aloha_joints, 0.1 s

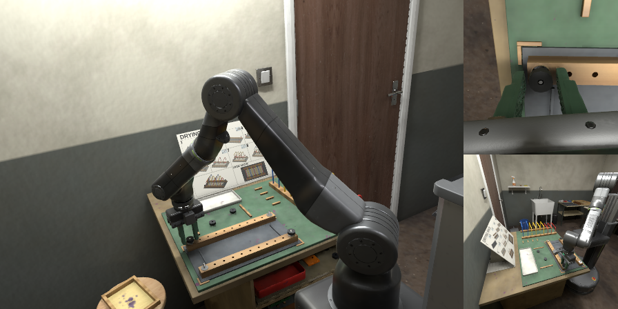R joints -39 51 79 0 50 -147, 525 291 56, 0 0 -100, 10 -99 0, 33. Torso joints 459. Base. Camera -362 469 690, 86 -35 -37, -41 -91 -10
[-0.678, 0.884, 1.386, -0.001, 0.875, -2.567, 0.30, 0.459, 0.000, 0.000, 0.000]

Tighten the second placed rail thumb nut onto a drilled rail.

[-0.678, 0.882, 1.388, 0.001, 0.871, -2.926, 0.00, 0.459, 0.000, 0.000, 0.000]
